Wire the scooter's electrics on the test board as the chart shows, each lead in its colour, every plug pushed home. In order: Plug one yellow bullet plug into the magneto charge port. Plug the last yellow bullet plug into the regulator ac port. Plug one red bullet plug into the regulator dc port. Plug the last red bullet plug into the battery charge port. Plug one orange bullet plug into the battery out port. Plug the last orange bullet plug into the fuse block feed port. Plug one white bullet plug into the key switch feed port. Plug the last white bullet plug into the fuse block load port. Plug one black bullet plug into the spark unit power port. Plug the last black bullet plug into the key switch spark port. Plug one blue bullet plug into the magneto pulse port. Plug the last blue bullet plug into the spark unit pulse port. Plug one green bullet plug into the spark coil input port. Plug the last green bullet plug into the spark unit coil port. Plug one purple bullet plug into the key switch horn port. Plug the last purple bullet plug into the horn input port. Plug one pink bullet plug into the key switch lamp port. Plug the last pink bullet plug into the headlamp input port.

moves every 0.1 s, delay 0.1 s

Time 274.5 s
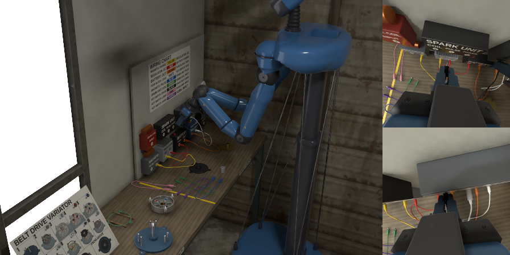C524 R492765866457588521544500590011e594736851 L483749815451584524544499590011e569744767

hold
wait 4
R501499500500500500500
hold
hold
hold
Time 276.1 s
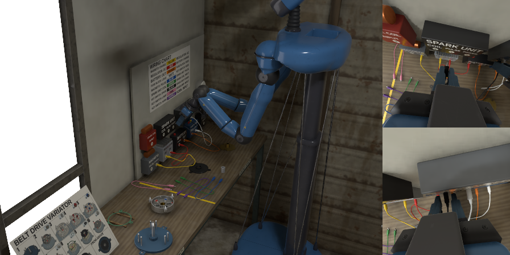C524 R492765866456587521544500590026e594736851 L483749815451584524544499590011e569744767

hold
R504496499 L501502503
R508491497 L502505505
R510485495 L502507508499500499500
R512482495 L502508510
R517482497 L501509513
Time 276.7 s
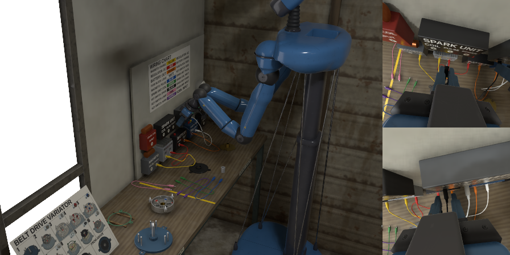C524 R496760864456587521544500590026e596737851 L483752818452585523544500590011e569744768

R521484500500498500500 L501510514500500499500
R522486505501497501500 L501510514
R522488510501496501500 L500510514499500499500
R522491512501496501500 L500510515
R522493514501495502500 L500510515500500499500
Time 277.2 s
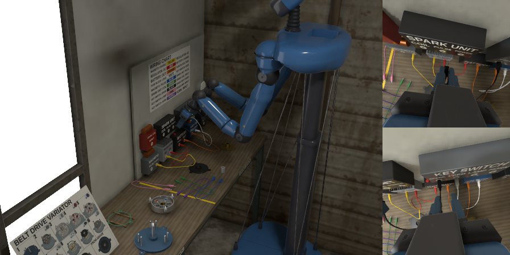C524 R507752866454586520539500592026e605741852 L483758825454586522544500590011e568743770

R521494515501495502500 L499510514500500499500
R521495515500495501500 L499510514
R519497515500495501500 L499508513500500499500
R516499513501496502500 L498506511
R511499510501497501500 L499505508
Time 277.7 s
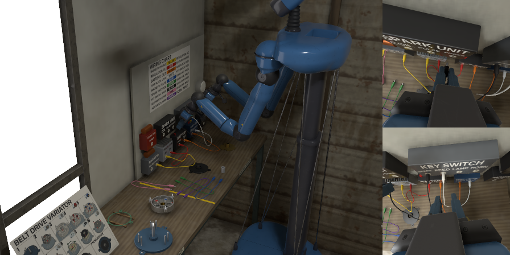C524 R518750875449584516530500595026e615745854 L482763833455586522543499590011e566742774

R508500507500498500500 L500504505
R504500503 L499502503
hold
hold
hold
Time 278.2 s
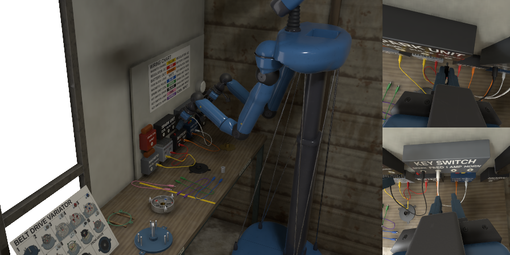C524 R521750877448584515528500596026e616745855 L482765835455586522543499590011e566742774

L500499500
L498499501
L497499502499500500500
L497499501
L498499501
hold
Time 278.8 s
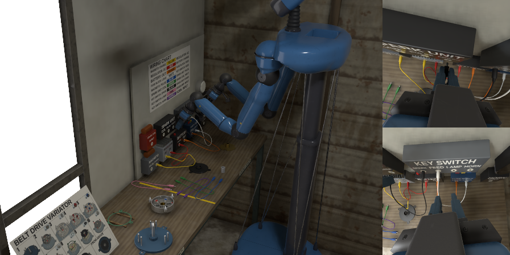C524 R521750877448584515528500596026e616745855 L481764836455587522543500590011e565741775

L499500501
L498500501
hold
L499500500
L499500501
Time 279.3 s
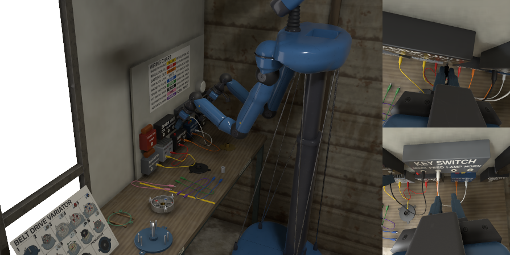C524 R521750877448584515528500596026e616745855 L480764836455587522543500590011e564741776

L498500501
hold
L498499501
hold
L498499501
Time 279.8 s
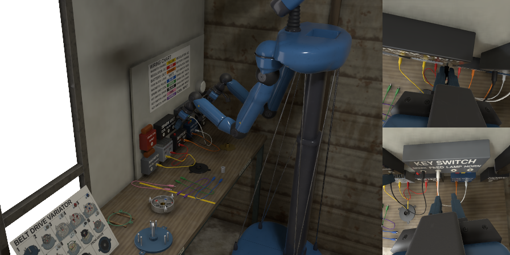C524 R521750877448584515528500596026e616745855 L479765836455587521544500590011e564741776

L497499501
hold
L497500501
L496500502
hold
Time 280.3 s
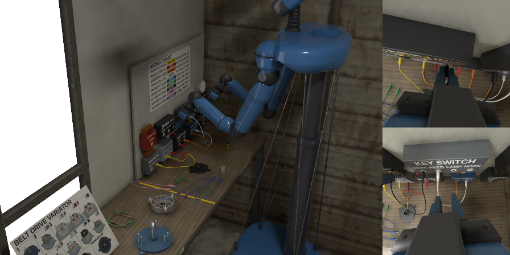C524 R521750877448584515528500596026e616745855 L479765837456587521544500590011e563740777

L499500500500500500500
hold
hold
hold
hold
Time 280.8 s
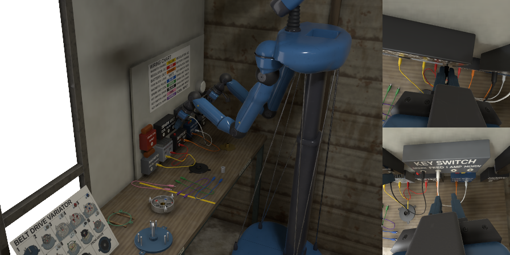C524 R521750877448584515528500596026e616745855 L479765837456587521544500590011e563740777

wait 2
L498500501
hold
L497499502501500501500
L496499502
hold
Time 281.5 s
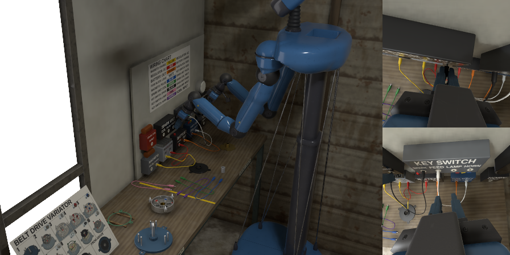C524 R521750877448584515528500596026e616745855 L479765837456587522544500590011e563740777

L495499503
L494499503
L494499503
L493499503
hold
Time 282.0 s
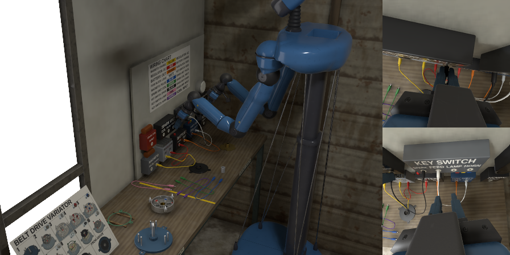C524 R521750877448584515528500596026e616745855 L478764837457587521544500590011e562740777

L492499504
hold
L494499503
L493499503
L493499504
